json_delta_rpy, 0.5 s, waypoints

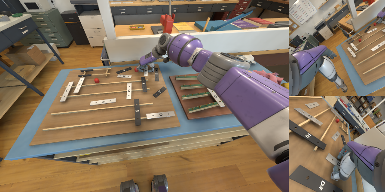R 683 -92 7, 15 -3 -99, 20 98 0, 16, tips 17 25 106, 17 69 107, 6 44 74, -10 40 66. L 353 444 262, 0 0 -100, -100 0 0, 96, tips 15 12 123, 21 -106 124, 4 -106 125, -13 -107 122. Base. Head -8 52. Camera 171 -11 412, 61 -9 -79, -14 -99 0

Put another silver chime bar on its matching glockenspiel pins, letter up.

{"right": {"rotation": {"roll": -0.5, "pitch": 0.0, "yaw": 0.5}, "grip": 0.09, "thumb": {"thumb_x": 0.0, "thumb_y": 5.0, "thumb_z": 0.0}, "index": {"index_x": 0.0, "index_y": -5.0, "index_z": 0.0}, "middle": {"middle_x": 0.0, "middle_y": 0.0, "middle_z": 0.1}, "ring": {"ring_x": 0.0, "ring_y": -0.2, "ring_z": -0.4}}, "left": {"position": {"x": -0.2, "y": 0.5, "z": -0.9}}, "base": {"forward": 0.0, "left": 0.9, "turn_left": 0.0}}
